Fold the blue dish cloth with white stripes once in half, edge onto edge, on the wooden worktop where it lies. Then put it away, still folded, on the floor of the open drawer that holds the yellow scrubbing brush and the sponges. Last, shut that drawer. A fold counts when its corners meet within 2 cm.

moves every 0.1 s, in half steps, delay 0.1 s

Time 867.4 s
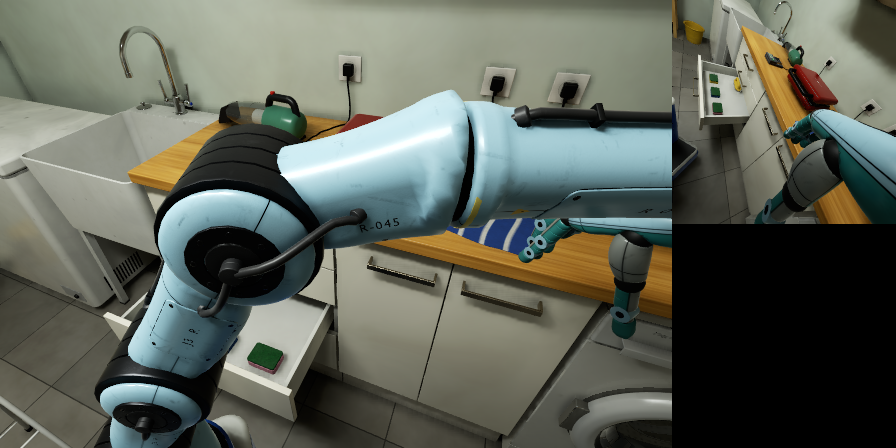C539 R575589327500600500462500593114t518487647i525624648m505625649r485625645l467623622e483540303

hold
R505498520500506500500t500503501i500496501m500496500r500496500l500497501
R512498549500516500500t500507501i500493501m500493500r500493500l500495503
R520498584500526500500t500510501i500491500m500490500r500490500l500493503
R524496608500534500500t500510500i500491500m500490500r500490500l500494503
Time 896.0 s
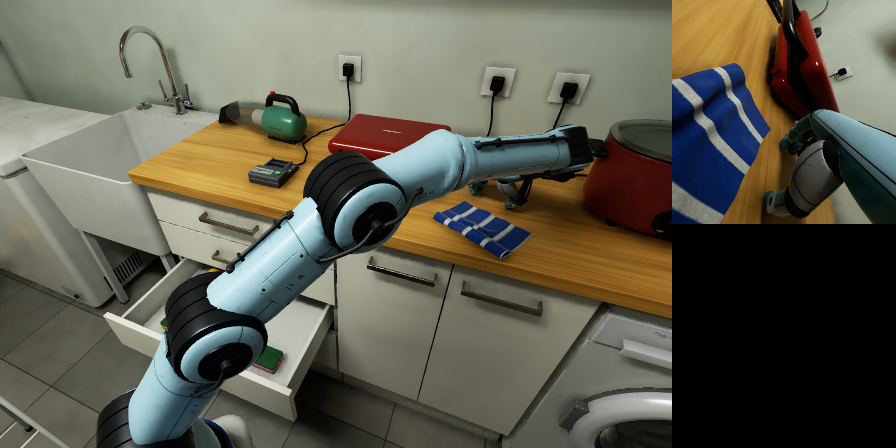C539 R597625435532588535433495574069t517511648i525598649m504597649r485598645l467600630e507570346

R533504546504492498500t501502500
R532504545
R533504546504492498500t501502500
R532502545504492500500t501502501
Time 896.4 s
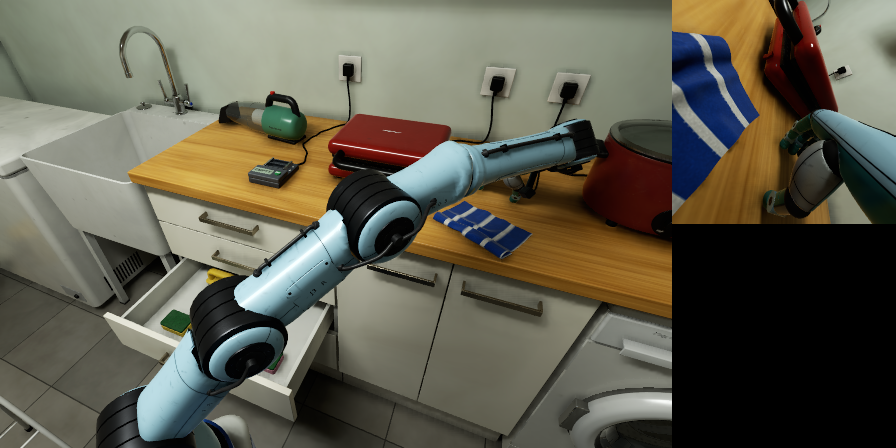C539 R603625442532587537431495572068t518512648i525598649m504597649r485598645l467600630e514581352

R531504543t501502501
R528504536502494499500t501502500
R517504523502496499500t501502500
hold
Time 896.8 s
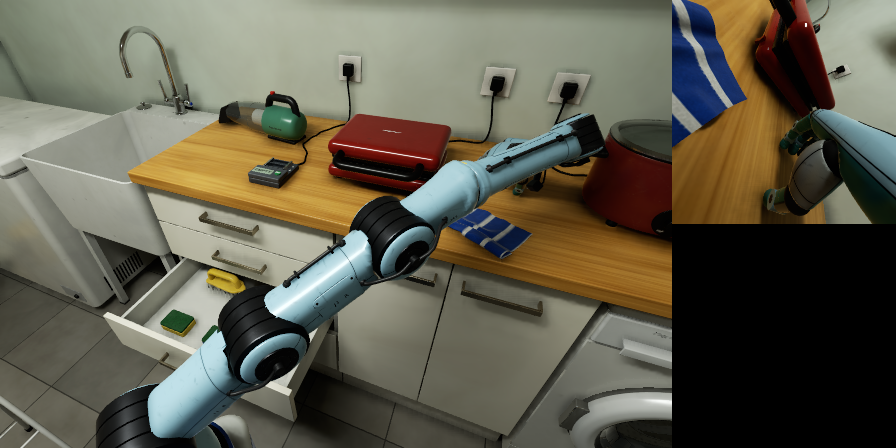C539 R608625449531587539428495569066t518514648i525598649m504597649r485598645l467600630e523599358

hold
hold
R492480488498512505500t501501500i500499500m500499500r500499500l500499500
R486456476495526509500t500504500i500496500m500496500r500496500l500495500
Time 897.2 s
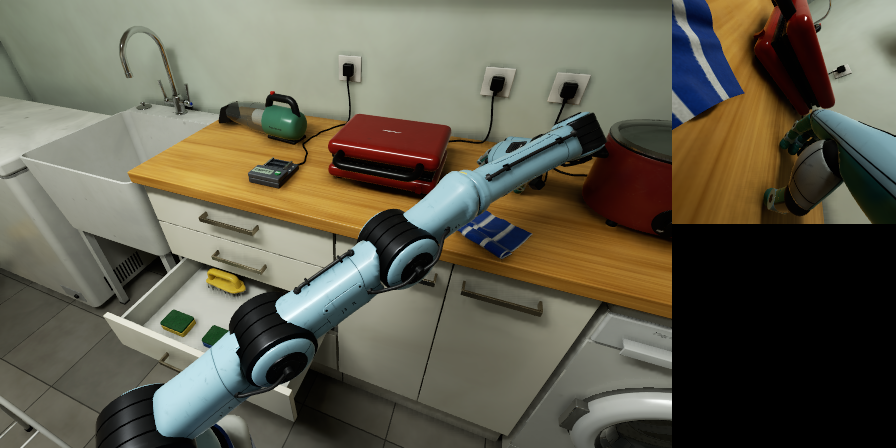C539 R609625450531587539428495569065t518514648i525598649m504597649r485598645l467600630e523599358

R479444466493536512500t500507500i500492500m500492500r500492500l500492500
R478448464492540515500t500509500i500490500m500490500r500490500l500490500
R478466466490542516500t500511500i500490500m500490500r500490500l500490500
R478472468490542516500t500510500i500490500l500494500
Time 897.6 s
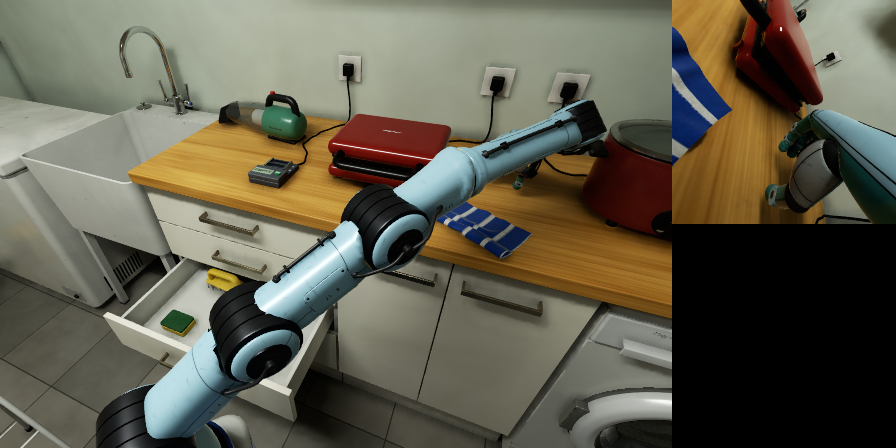C539 R606618444531591529444493582047t518523648i525588649m504588649r485589645l467590630e513580353

R479474470490542516500t500503500i500495500m500495500r500495500l501494500
R480478472491542518500t500503500i500496500m500496500r500496500
R480476472491542518500m500499500l500498500
R480478472490540516500t500508498i500495499m500498499r500498500
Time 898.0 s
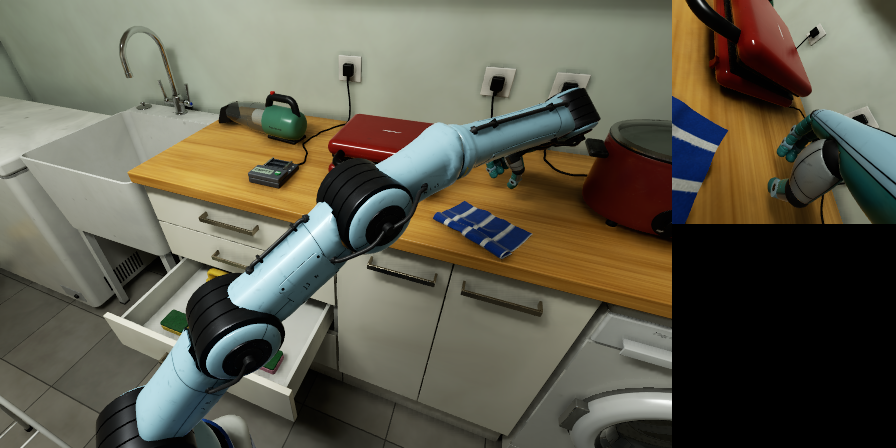C539 R602614438527595516467494594033t518529648i525580649m504581649r485582645l468583630e505569349

R480480472490540516500t500501500i500499500m500499500
R480480472490540516500t500499500i500501500
R481484469493542514500
R481492469497544512500
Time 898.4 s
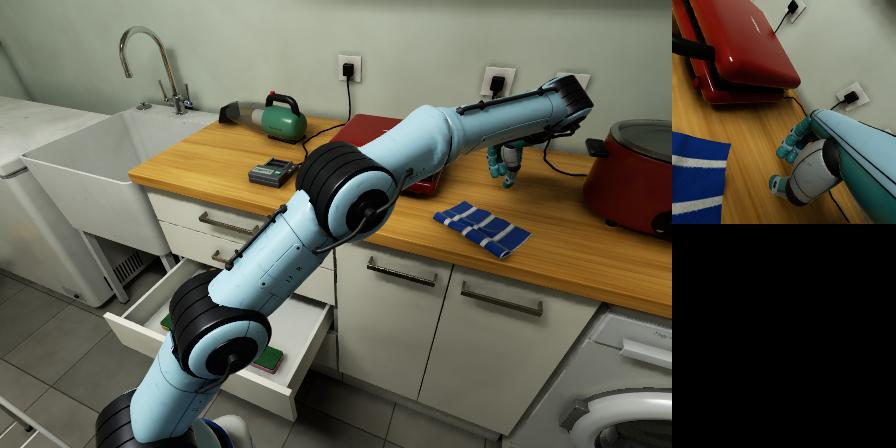C539 R598611433519598504491497600030t518532648i525579649m504580649r485580645l467583630e499562347

R482498466501544511500
R482502466502544508500t500501500
R482504466502544508500
R480506467503544507500
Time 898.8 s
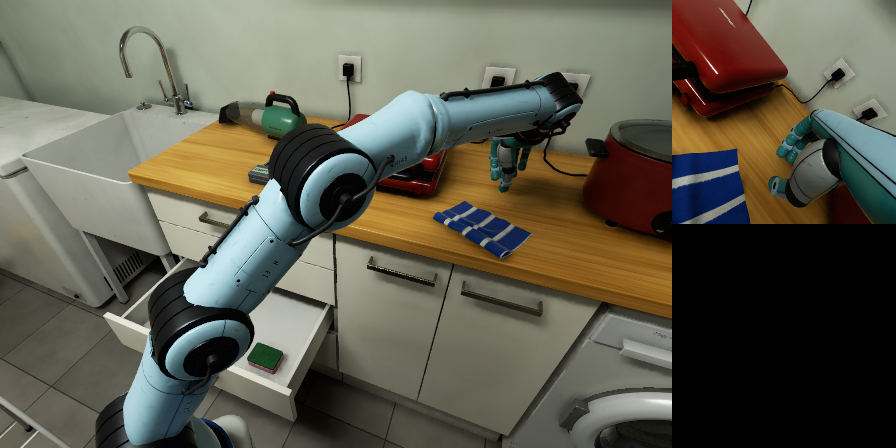C539 R595611427513599500518497598030t518532648i525579649m504580649r485580645l467583630e491554342

R480506467503544507500e451454477
R482506466503544507500
R483504468503544507500
R483506468502544508500
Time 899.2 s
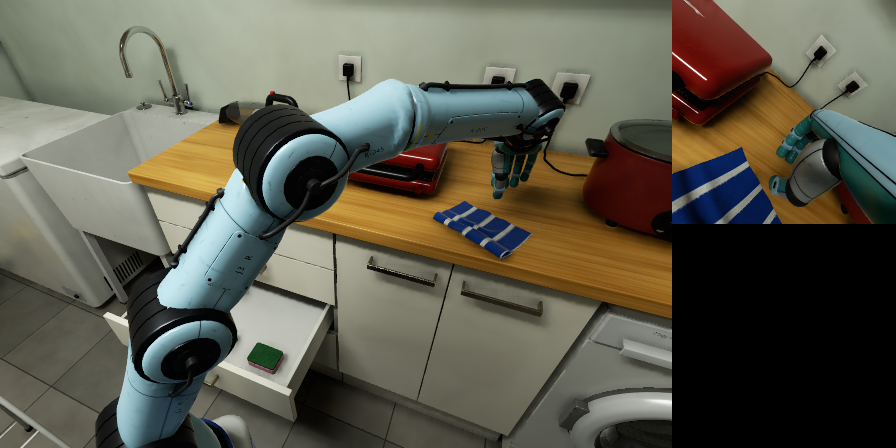C539 R592612422508600500544497590030t518532648i525579649m504580649r485580645l467583630e483547338

R482504466502546508500
R482506466502546508500
R482504466503544507500
R484504470503540505500
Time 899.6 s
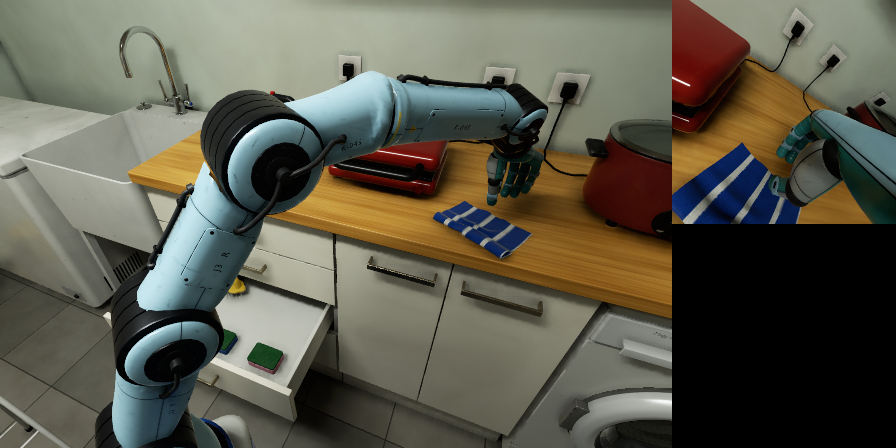C539 R589613416503600500567498575030t518532648i525579649m504580649r485580645l467583630e476542335

R488504479502526504500
hold
R499502498498504501500
R498500501
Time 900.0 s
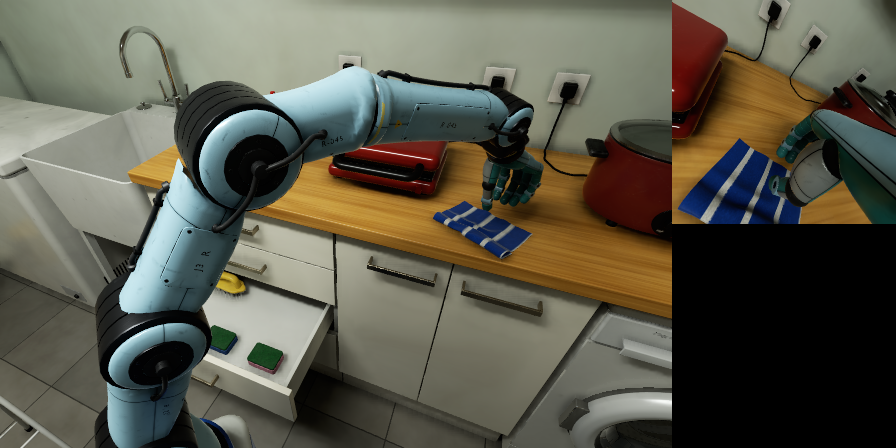C539 R587614413501600501577499564030t518532648i525579649m504580649r485580645l467583630e473541334

hold
hold
R500514500t500503500i500497500m500496500r500496500l500496500
R501530502t500504500i500496500m500495500r500495500l500495500
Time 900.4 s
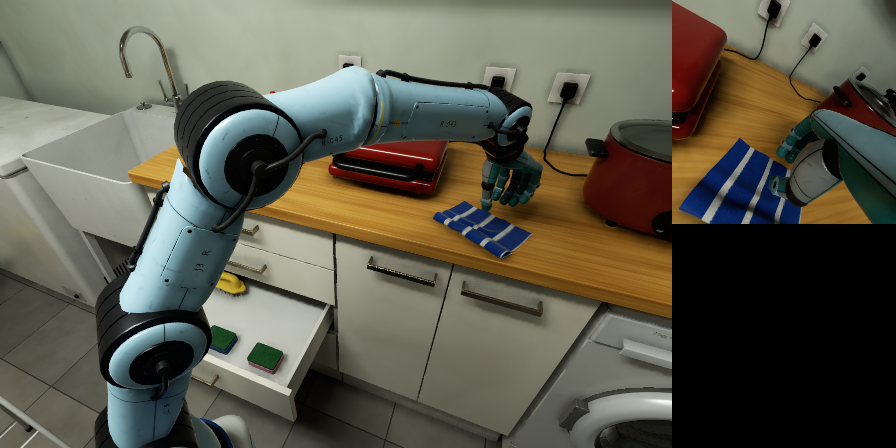C539 R587614413501600501577499564029t518532648i525579649m504580649r485580645l467583630e473541334

R500544504t499500500i501500500m501500500
R500546504t500505499i500498499m500499499
R499542503t500501500i500499500m500498500
R501536502i500499500m500499500
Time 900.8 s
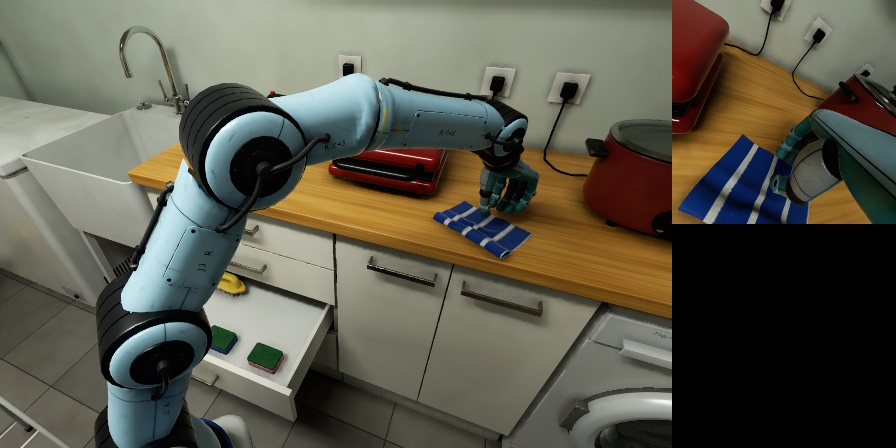C539 R587620413500600500577499564022t518537647i525576649m505577649r485575645l467578630e475542335

R499524503t501506499i500497500m500498500
Rt500500501i500500501m500499500
R500504500t500501500i499500500
Rt499497500i500500501
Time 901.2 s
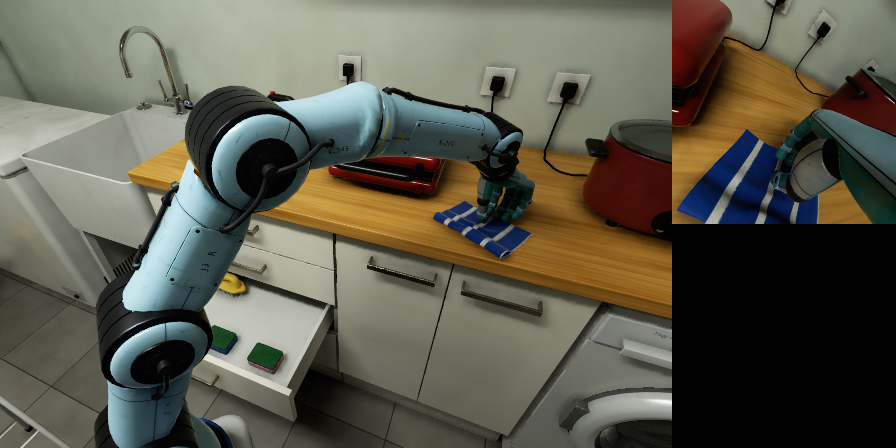C539 R587624414501600500577499564018t518538648i525575649m505574649r485575645l467578630e475542336

Rt500499500i500499500
hold
R500502500
R500506500
R500510500
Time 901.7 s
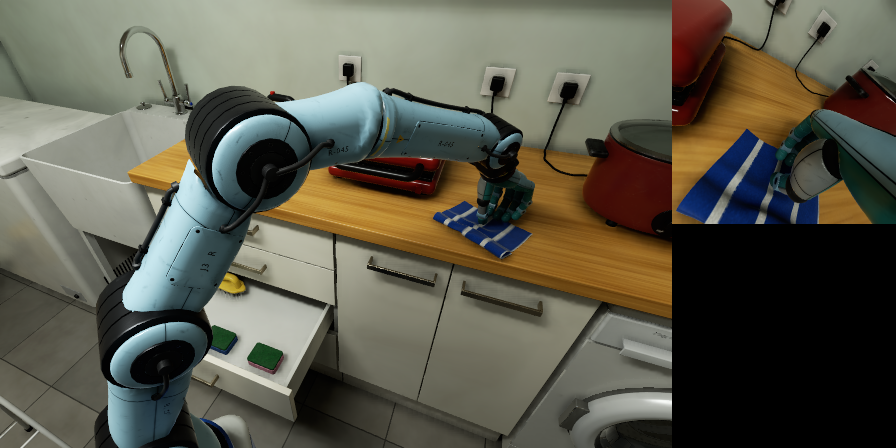C539 R587625414501600501577499564019t518537648i525574649m505574649r485575645l467578630e475542336

R500512500
R500512500
R500500500
Ri500501500
Rt500499500
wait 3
R501500502
R506502513500498500500
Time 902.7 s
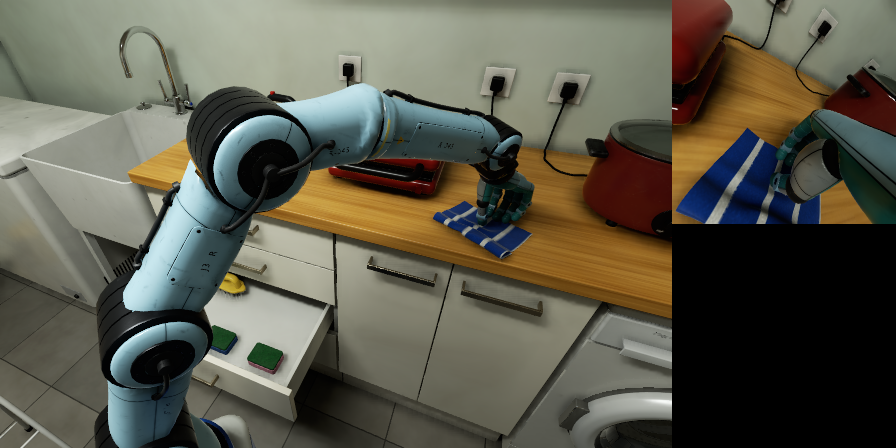C539 R587626414501600500577499564020t518537648i525574649m505574649r485575645l467578630e476543336

R514502524500496500500
R521502534500492500500
R525504539500492500500
R527504543500492500500
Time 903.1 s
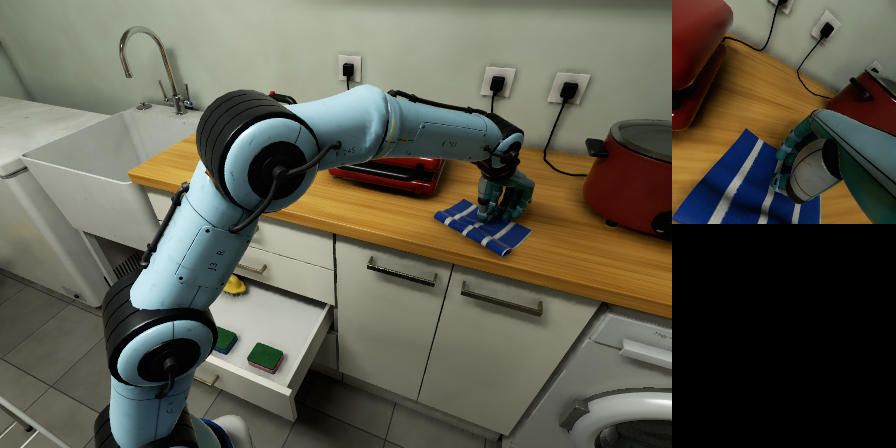C539 R589626418500600500575500566020t518536648i525574649m505574649r485575645l467578630e479545339

R528504544500492500500
R528504544500490500500t500501500
R528504544502490499500
R528504544502490499500
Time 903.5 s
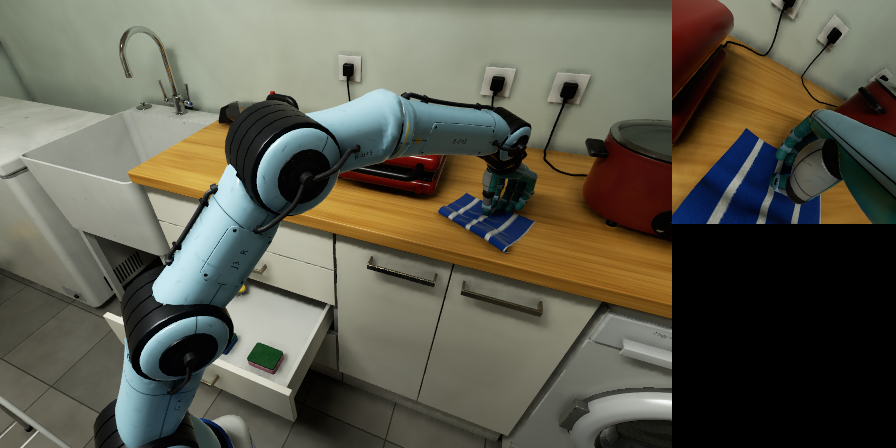C539 R594626425500600500572500570020t518536648i525574649m505574649r485575645l467578630e485550344

R528504544502492499500
R526504545500492500500
R527504547500492500500i501501500
R527504547500492500500
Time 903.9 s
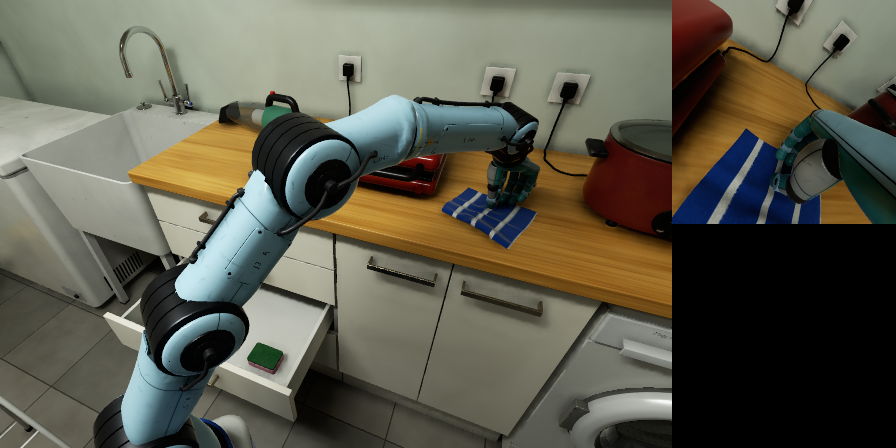C539 R598626433500600500568500573020t517536648i525574649m505574649r485575645l467578630e491556349

R528504544500492500500
R528504544502490499500
R527504543502490499500
R527504543502492499500t501501501
